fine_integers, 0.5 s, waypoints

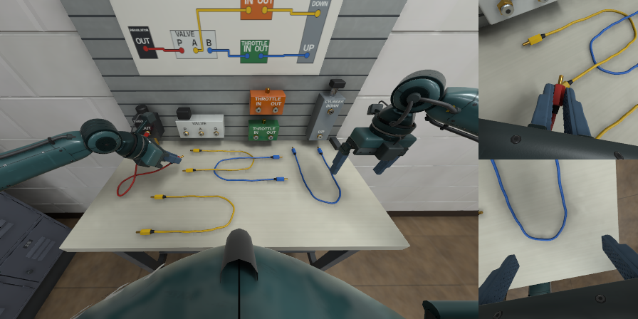R 399 -319 132, 0 0 -100, 0 -100 0, 110. L 492 214 82, 46 -42 -78, -67 -74 0, 14. Base. Head 0 45. Camera 111 0 455, 71 0 -70, 0 -100 0
39907,-31851,13245,31415,-23,3,11000,49235,21414,8218,25764,-9904,9037,1413,0,0,0,-7,7804

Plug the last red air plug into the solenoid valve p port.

39915,-31855,13225,31416,-19,3,11000,53115,20301,8774,29221,-2107,10392,44,-1,-1,0,-4,7803
